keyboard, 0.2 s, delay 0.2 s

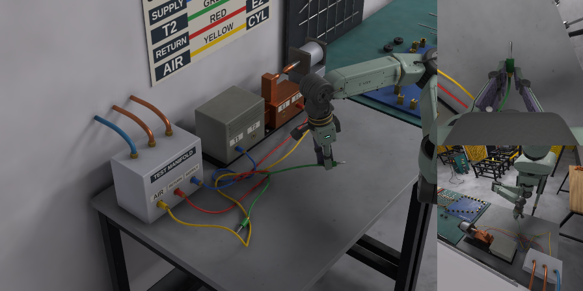R 257 1153 1450, 17 99 4, 22 0 -98, 14. Base. Camera 2048, -2 60 80, 100 4 0

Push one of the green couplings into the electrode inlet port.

> d6 w26 q15 x14
